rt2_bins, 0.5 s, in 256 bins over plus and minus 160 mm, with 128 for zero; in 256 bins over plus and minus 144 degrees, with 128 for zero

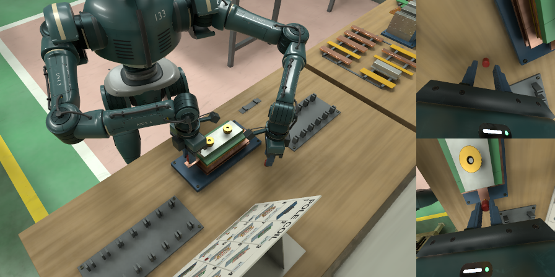R 438 29 103, 0 0 -100, 94 34 0, 17. L 496 283 44, -1 -1 -100, -91 42 0, 36. Base. Camera 968 -132 868, -58 24 -78, 37 93 1

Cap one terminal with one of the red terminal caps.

0 128 128 119 128 128 128 232 128 128 128 128 128 128 173 128 128 128
